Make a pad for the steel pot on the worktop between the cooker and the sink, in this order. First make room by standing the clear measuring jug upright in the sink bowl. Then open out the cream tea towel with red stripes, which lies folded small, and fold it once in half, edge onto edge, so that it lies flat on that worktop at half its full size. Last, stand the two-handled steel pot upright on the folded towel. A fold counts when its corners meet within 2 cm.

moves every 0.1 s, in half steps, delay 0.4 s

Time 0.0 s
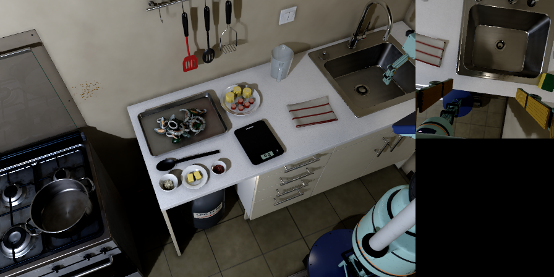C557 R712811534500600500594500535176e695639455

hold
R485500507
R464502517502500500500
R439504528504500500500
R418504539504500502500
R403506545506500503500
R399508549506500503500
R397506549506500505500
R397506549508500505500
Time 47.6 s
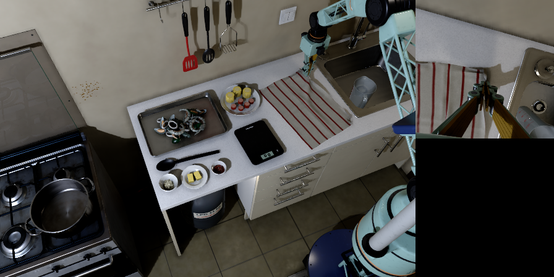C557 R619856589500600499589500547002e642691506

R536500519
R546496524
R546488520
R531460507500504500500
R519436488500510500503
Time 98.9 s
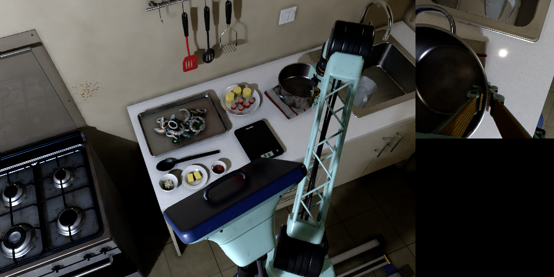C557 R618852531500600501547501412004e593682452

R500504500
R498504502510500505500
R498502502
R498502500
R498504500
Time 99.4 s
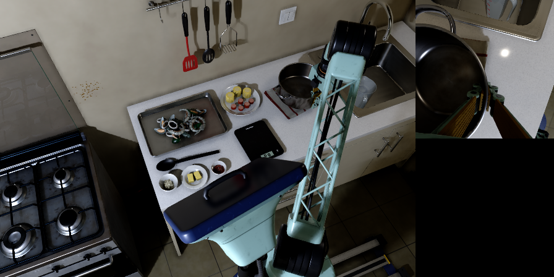C557 R618853531498600503547503412004e594682451

R498506500
R500506498508500505500
R500506500
R500494500
hold
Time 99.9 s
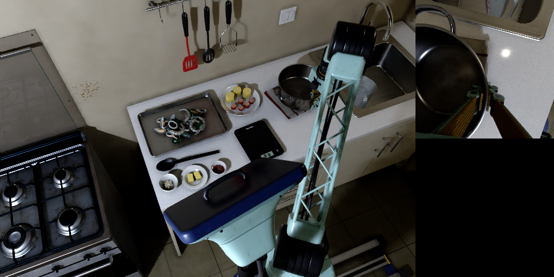C557 R618856531498600505547505412004e595683452

hold
hold
hold
hold
R500492498
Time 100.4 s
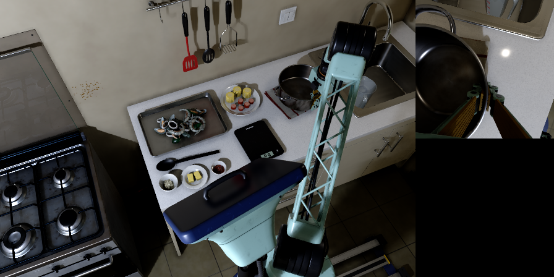C557 R618856531498600504546505412004e595684452

hold
hold
hold
hold
R498502502494500497534
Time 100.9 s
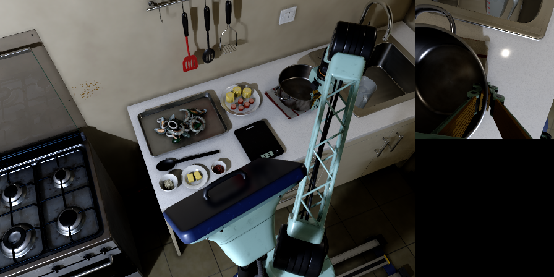C557 R618856531498600504547505412004e595684452

R496498504492500495500
R493478505498500500500
R500448496
R500420498
R498404500
R500392500
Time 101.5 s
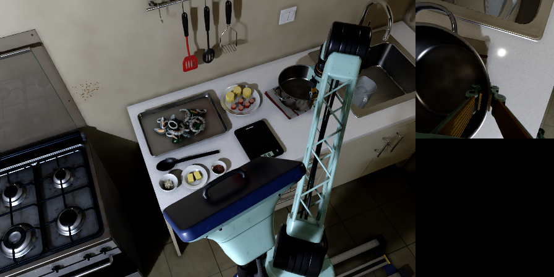C557 R617856532501600498547498412016e593686454

R506392503
R524398506
R545404510
R567418516
R581428518
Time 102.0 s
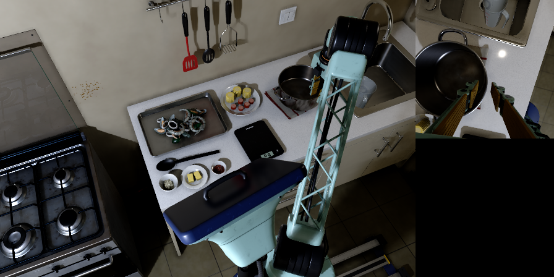C557 R618832531500600501547501411040e591673445

R581438518498500500500
R573446517
R555460513
R541472508
R522488504
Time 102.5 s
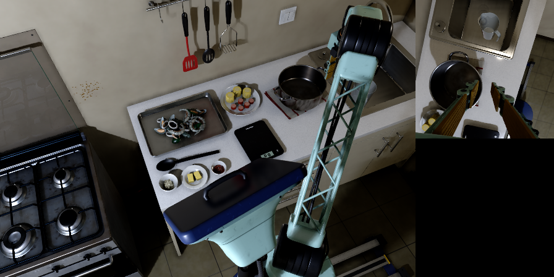C557 R633808535500600501547501412040e595667437

hold
R500502502
hold
hold
hold
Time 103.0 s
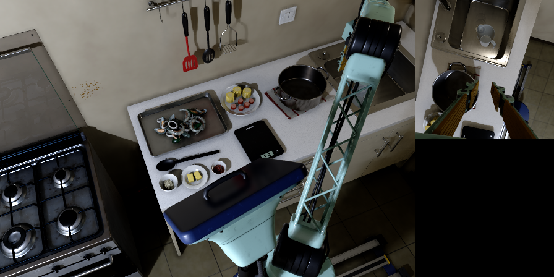C557 R644800537499600500547500412040e601669437

hold
hold
hold
hold
hold
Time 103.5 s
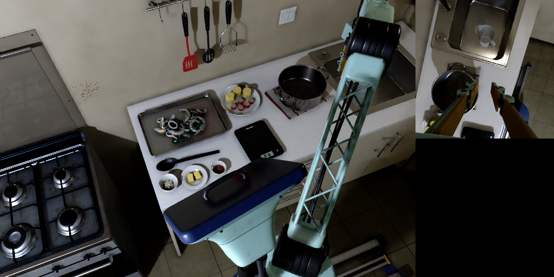C557 R644800537500600500547500412040e601669437

hold
hold
hold
hold
hold
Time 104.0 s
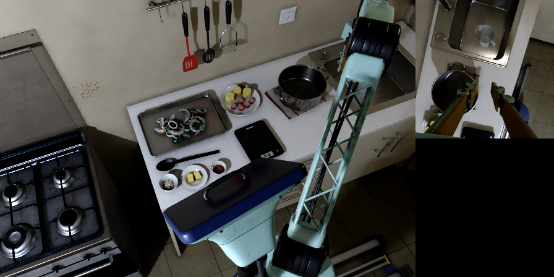C557 R644800537500600500547500412040e601669437

done
